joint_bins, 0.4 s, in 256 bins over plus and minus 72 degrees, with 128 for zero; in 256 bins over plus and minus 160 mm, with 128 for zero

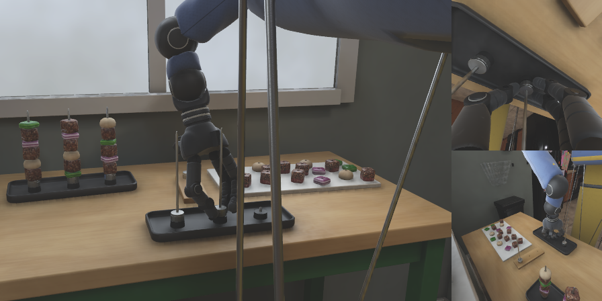R joints 82 7 -127 82 -64 14 -128, 624 -17 40, -35 -15 -93, 41 -91 -1, 22, tips 0 -24 177, 15 21 178, -15 20 177. Torso joints 943. Camera -246 346 414, 89 -38 -26, -39 -92 2

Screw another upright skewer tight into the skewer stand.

127 131 131 128 128 128 137 3 128 139 122 128 120 124 128 120 125 128
